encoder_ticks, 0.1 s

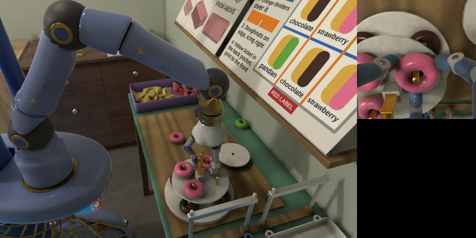R joints 1 27 6 93 -4 59 14, 546 29 98, 1 0 -100, 99 -13 1, 49, tips 0 -32 146, 28 16 146, -29 16 146. Torso joints 416. Base. Camera 515 -483 619, -8 80 -59, 99 10 0
2059,2357,2116,3106,2008,2724,2204,49,0,-32,146,28,16,146,-29,16,146,416,0,0,2048

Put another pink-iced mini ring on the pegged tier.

2059,2359,2116,3111,2008,2717,2205,34,0,-22,143,14,8,141,-13,7,140,416,0,0,2048
